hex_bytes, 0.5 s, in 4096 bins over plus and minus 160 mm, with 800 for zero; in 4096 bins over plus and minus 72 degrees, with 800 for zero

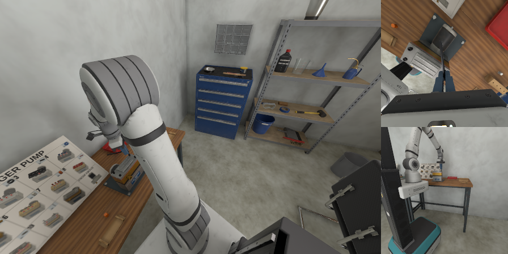R -331 516 416, 9 100 2, -39 1 92, 4. Base. Head -51 40. Camera 1496, 0 64 76, 100 0 0

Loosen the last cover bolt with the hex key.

8E259974A7DB866725FF4800800800800800
